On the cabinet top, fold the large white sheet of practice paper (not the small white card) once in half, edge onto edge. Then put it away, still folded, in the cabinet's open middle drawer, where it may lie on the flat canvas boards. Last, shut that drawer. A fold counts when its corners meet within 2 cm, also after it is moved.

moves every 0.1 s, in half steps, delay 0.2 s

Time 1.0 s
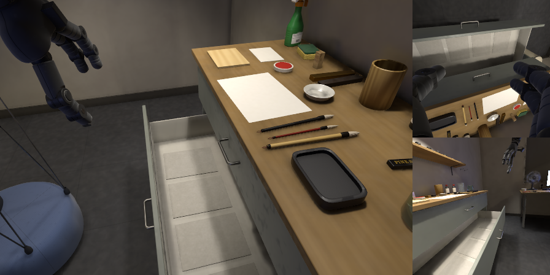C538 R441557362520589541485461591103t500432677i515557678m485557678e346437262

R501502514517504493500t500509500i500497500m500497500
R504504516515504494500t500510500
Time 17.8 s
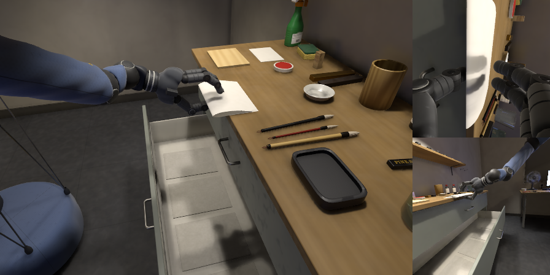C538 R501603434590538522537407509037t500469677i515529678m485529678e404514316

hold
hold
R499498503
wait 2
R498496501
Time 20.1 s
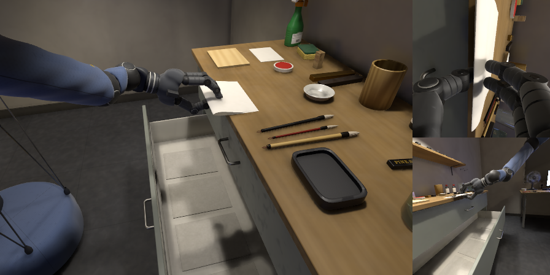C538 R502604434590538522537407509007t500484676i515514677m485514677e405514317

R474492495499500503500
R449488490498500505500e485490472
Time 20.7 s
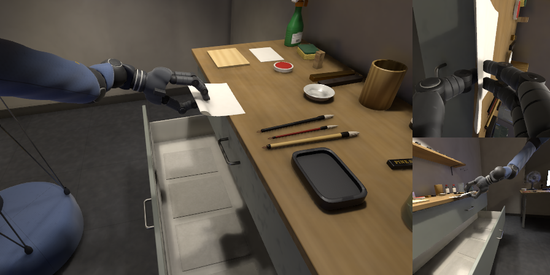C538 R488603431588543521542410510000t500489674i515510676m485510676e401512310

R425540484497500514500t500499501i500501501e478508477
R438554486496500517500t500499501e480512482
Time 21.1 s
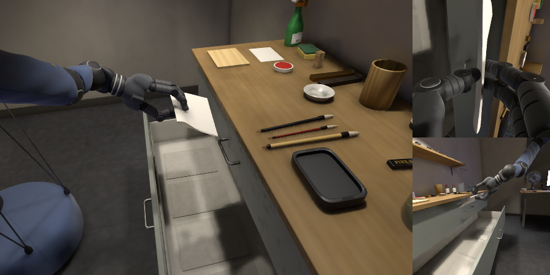C538 R473612427582553520552415512001t500487676i515511677m485510677e397513305

R487594499497500514500e498532518
R491600499495500515500e500536522
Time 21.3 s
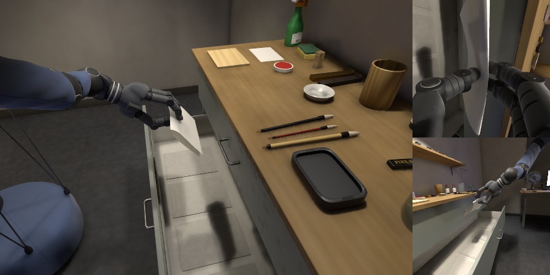C538 R470621427580557519556418513001t500487676i515511678m485510677e397516306

R496598500497500514500t500499500e501538525
R494596500497500514500e500540526
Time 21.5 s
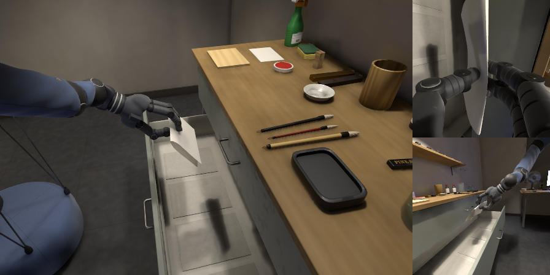C538 R470632427577562518560421515002t500487676i515511678m485511677e397520309

R496560500497500510500e498524516
R496522501
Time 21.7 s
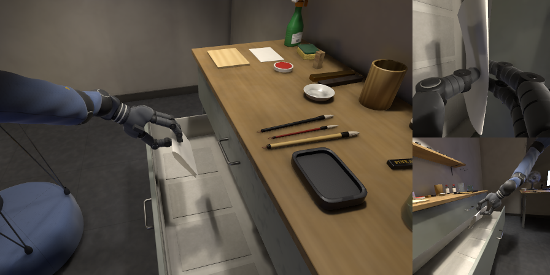C538 R469643426574565518563424515003t500486676i515511678m485511677e397524312

hold
hold
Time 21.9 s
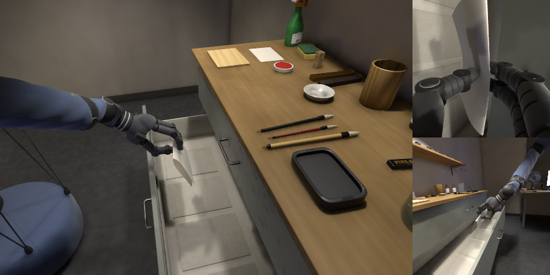C538 R469646427573567517565425516003t500486676i515511678m485511677e397525313

hold
hold
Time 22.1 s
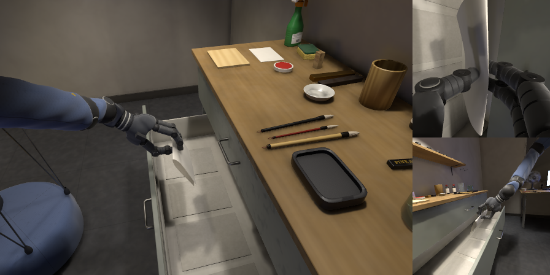C538 R469646427572567517565426516003t500486676i515511678m485511677e397525313

hold
hold
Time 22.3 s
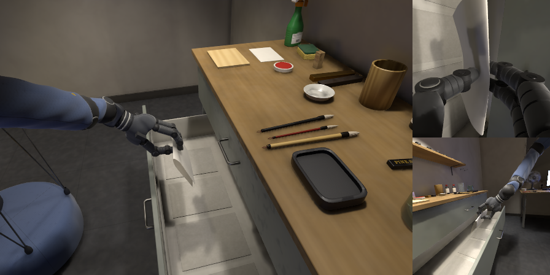C538 R469646427572567517565426516003t500486676i515511678m485511677e397525313

hold
hold
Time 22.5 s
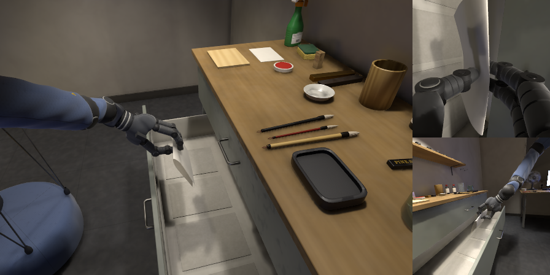C538 R469646427572567517565426516003t500486676i515511678m485511677e397525313

hold
hold
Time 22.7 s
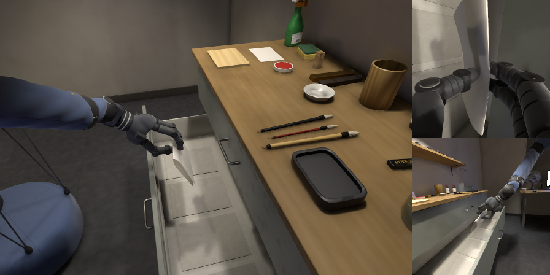C538 R469646427572567517565426516003t500486676i515511678m485511677e397525313

hold
hold
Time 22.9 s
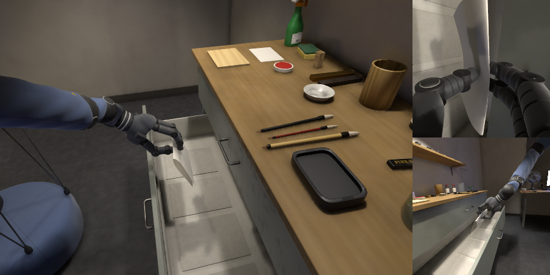C538 R469646427572567517565426516003t500486676i515511678m485511677e397525313

hold
R501502502
R522530506
R544562513501500497500e512536547
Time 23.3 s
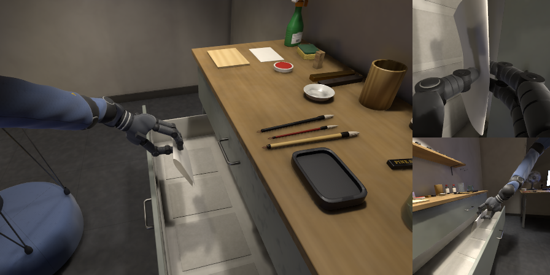C538 R469646427572567517565426516003t500486676i515511678m485511677e397525313

R555580515500500496500e515546561
R557578514500500496500e514546563
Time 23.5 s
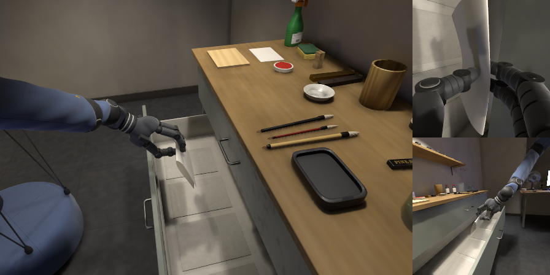C538 R474653428573566517565425515003t500486676i515511678m485511677e398529318

R557572514500500496500e510546563
R558566516e509546565
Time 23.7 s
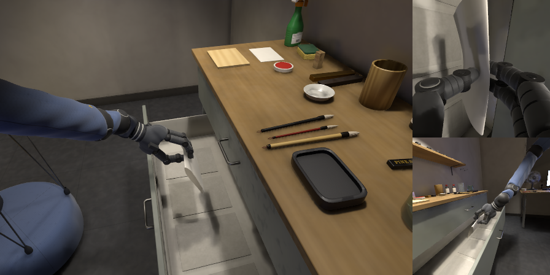C538 R480662429574565517564424515003t500486676i515511678m485511677e399534324

R558566516501500497500e506546569
R562564516501500497500e505546573
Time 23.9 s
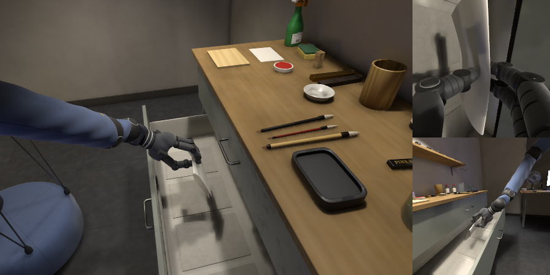C538 R486669431574565518563424515003t500486676i515511678m485511677e400538331

R560562515e504546576
R555562515e501546579
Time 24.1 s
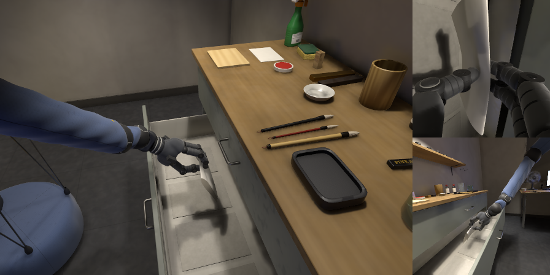C538 R493676432575564518562423515003t500486676i515511678m485511677e401543338

R540556510498500501500e497540568
R522550506498500505500e495532553
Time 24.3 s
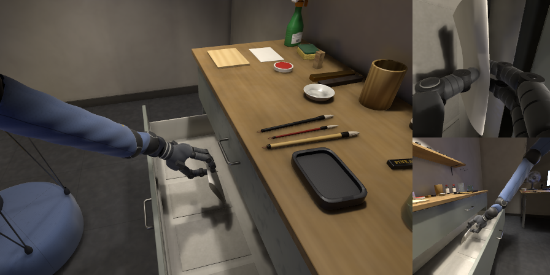C538 R499683434575564518562423515003t500486676i515511678m485511677e401547346

R494540500497500510500e494520528
R476530494497500514500
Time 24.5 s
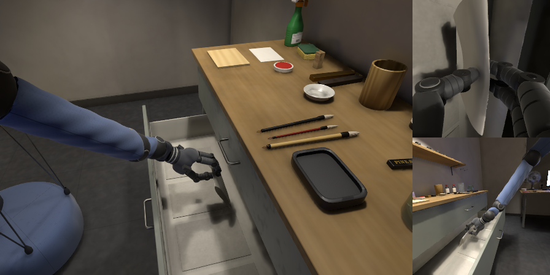C538 R502689435574565518563424515003t500486676i515511678m485511677e401551351

R468528491496500517500
R469528493495500519500i500501500
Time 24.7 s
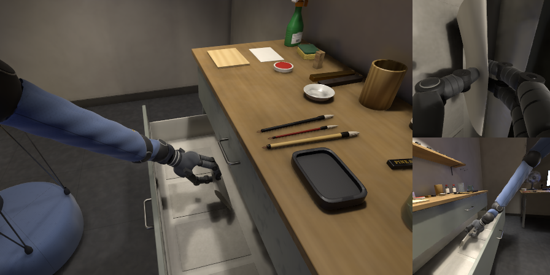C538 R500693434571568517567427516003t500486676i515511678m485511677e400551352

R473528496495500521500t500496501i500505501m500505501
R477526496495500521500t500488501i500513501m500513501
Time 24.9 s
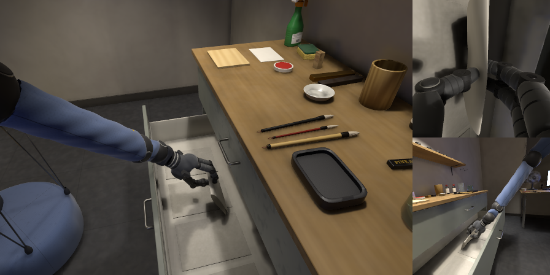C538 R497697433566573516571432517003t500486676i515511678m485511677e400552352

R480526497495500519500t500483500i500518500m500518500
R482522498496500517500m500515500e508504527
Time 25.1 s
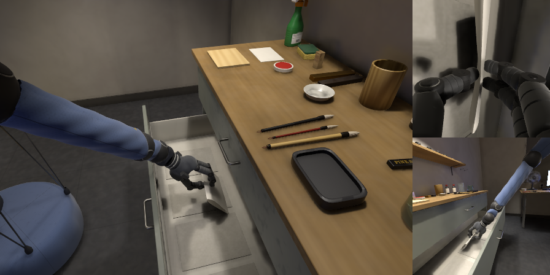C538 R494700433561578515576438518012t500482677i515516678m485516678e400552353

R487522499495500515500
R490520497496500512500
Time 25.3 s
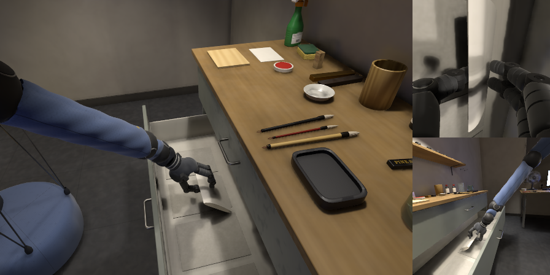C538 R492703432556582514580442519034t500471677i515527678m485527678e400552354

R491518499498500512500
R493518498497500510500
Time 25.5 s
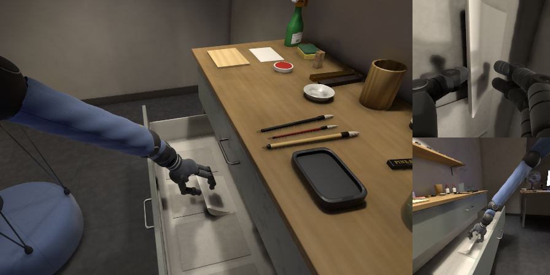C538 R491706432552584513582446520039t500468676i515530678m485530678e401553357

R492518501497500510500
R491516499497500508500
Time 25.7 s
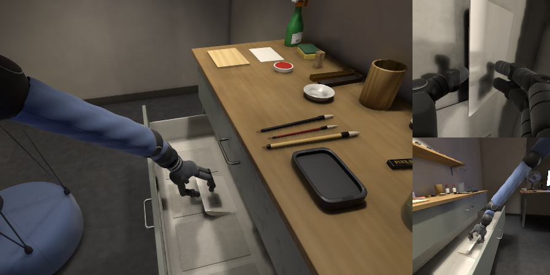C538 R491708432549586512584450521040t500468676i515530678m485530678e400554359

R495508498
hold
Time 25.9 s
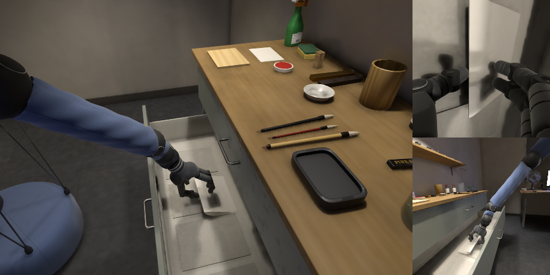C538 R490710432546588511585452521040t500468676i515530678m485530678e400555361

hold
hold
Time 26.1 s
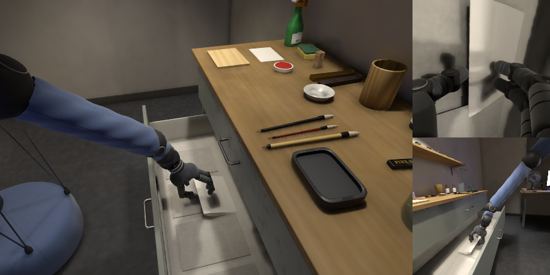C538 R489711431546588511586453521040t500468676i515530678m485530678e400555361

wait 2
R501496502
hold
R501498502
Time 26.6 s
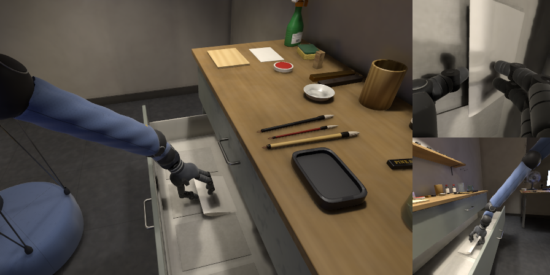C538 R490711432546588511586453521040t500468676i515530678m485530678e400555361

hold
hold
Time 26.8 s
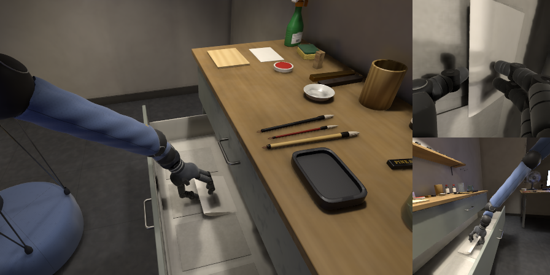C538 R490711432546588511586453521040t500468676i515530678m485530678e400555362

hold
R481490495497500510500
